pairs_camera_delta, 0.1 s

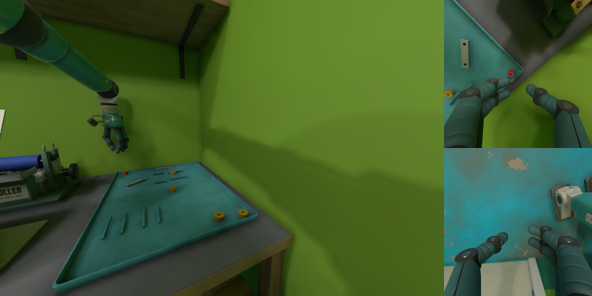R 99 777 -323, 0 98 19, -41 -17 90, 33, tips 0 -26 146, 12 24 147, -12 24 147. L -445 1 624, -6 95 29, -94 -15 32, 26, tips 0 22 145, 12 -21 146, -12 -21 146. Base. Head 46 11. Camera 1048, 0 -98 -19

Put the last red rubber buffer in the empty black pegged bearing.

R: position x=+0 y=+0 z=+0 grip=+1 thumb thumb_x=+0 thumb_y=+0 thumb_z=+0 index index_x=+0 index_y=+0 index_z=+0 middle middle_x=+0 middle_y=+0 middle_z=+0 | L: position x=+10 y=+35 z=+14 rotation rx=+0.3 ry=-1.2 rz=-0.5 grip=+1 thumb thumb_x=+0 thumb_y=+0 thumb_z=+0 index index_x=+0 index_y=+0 index_z=+0 middle middle_x=+0 middle_y=+0 middle_z=+0 | base forward=+0 left=+0 turn_left=+0.0 | head pan=+0.0 tilt=-0.1
